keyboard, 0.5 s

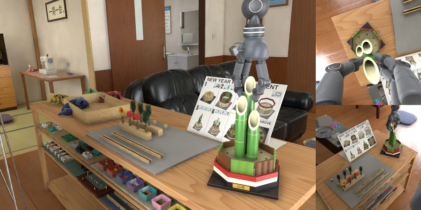R 290 189 821, 0 100 2, -35 -1 94, 23, tips 0 -23 176, 15 23 178, -15 22 178. Camera 476, -1 25 97, 100 4 0

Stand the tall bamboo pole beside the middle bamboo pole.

> f12 x15
